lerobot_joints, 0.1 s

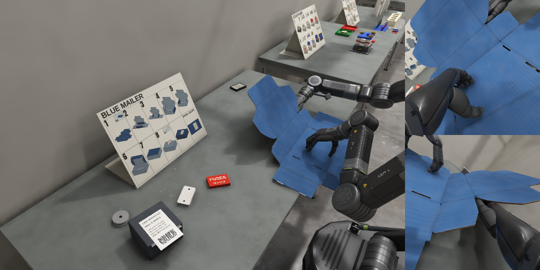R joints 43 26 -30 60 98 -68 -78, 562 -141 777, 10 41 -91, 23 88 42, 29, tips 55 104 74, 27 144 97, 4 153 102, -18 145 97, -40 123 85. L joints 29 18 -62 127 -3 -105 64, 352 30 801, 1 -1 -100, -100 -2 -1, 65, tips 15 -7 125, 21 -87 126, 4 -87 125, -12 -88 122, -27 -88 110. Torso joints 270. Base. Camera 198 1049 1550, 48 -64 -60, -79 -61 1
{"right_j1.pos": 43.5, "right_j2.pos": 25.7, "right_j3.pos": -30.3, "right_j4.pos": 59.5, "right_j5.pos": 97.8, "right_j6.pos": -68.3, "right_j7.pos": -78.5, "right_grip.pos": 31, "right_thumb_x.pos": 55.4, "right_thumb_y.pos": 103.8, "right_thumb_z.pos": 74.2, "right_index_x.pos": 26.6, "right_index_y.pos": 143.5, "right_index_z.pos": 96.6, "right_middle_x.pos": 4.3, "right_middle_y.pos": 153.1, "right_middle_z.pos": 102.0, "right_ring_x.pos": -17.8, "right_ring_y.pos": 145.0, "right_ring_z.pos": 97.3, "right_little_x.pos": -39.7, "right_little_y.pos": 123.1, "right_little_z.pos": 85.0, "left_j1.pos": 28.8, "left_j2.pos": 18.4, "left_j3.pos": -61.8, "left_j4.pos": 126.6, "left_j5.pos": -2.6, "left_j6.pos": -105.0, "left_j7.pos": 63.7, "left_grip.pos": 68, "left_thumb_x.pos": 14.8, "left_thumb_y.pos": -6.9, "left_thumb_z.pos": 124.8, "left_index_x.pos": 20.9, "left_index_y.pos": -87.0, "left_index_z.pos": 125.6, "left_middle_x.pos": 4.2, "left_middle_y.pos": -87.1, "left_middle_z.pos": 125.1, "left_ring_x.pos": -12.4, "left_ring_y.pos": -87.6, "left_ring_z.pos": 121.6, "left_little_x.pos": -27.3, "left_little_y.pos": -88.1, "left_little_z.pos": 109.5, "t1.pos": 270.1, "forward.pos": 0.0, "left.pos": 0.0, "turn_left.pos": 0.0}

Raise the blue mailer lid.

{"right_j1.pos": 43.4, "right_j2.pos": 25.8, "right_j3.pos": -30.4, "right_j4.pos": 60.1, "right_j5.pos": 97.6, "right_j6.pos": -68.0, "right_j7.pos": -78.0, "right_grip.pos": 31, "right_thumb_x.pos": 57.4, "right_thumb_y.pos": 103.9, "right_thumb_z.pos": 73.1, "right_index_x.pos": 26.7, "right_index_y.pos": 143.8, "right_index_z.pos": 96.4, "right_middle_x.pos": 4.3, "right_middle_y.pos": 153.2, "right_middle_z.pos": 101.9, "right_ring_x.pos": -17.7, "right_ring_y.pos": 145.1, "right_ring_z.pos": 97.1, "right_little_x.pos": -39.7, "right_little_y.pos": 123.0, "right_little_z.pos": 85.0, "left_j1.pos": 28.6, "left_j2.pos": 18.4, "left_j3.pos": -61.4, "left_j4.pos": 125.8, "left_j5.pos": -1.4, "left_j6.pos": -104.6, "left_j7.pos": 63.5, "left_grip.pos": 69, "left_thumb_x.pos": 15.0, "left_thumb_y.pos": -7.0, "left_thumb_z.pos": 124.8, "left_index_x.pos": 21.2, "left_index_y.pos": -87.0, "left_index_z.pos": 125.1, "left_middle_x.pos": 4.6, "left_middle_y.pos": -88.1, "left_middle_z.pos": 125.8, "left_ring_x.pos": -12.4, "left_ring_y.pos": -87.0, "left_ring_z.pos": 121.6, "left_little_x.pos": -27.6, "left_little_y.pos": -89.8, "left_little_z.pos": 109.8, "t1.pos": 269.9, "forward.pos": 0.0, "left.pos": 0.0, "turn_left.pos": 0.0}
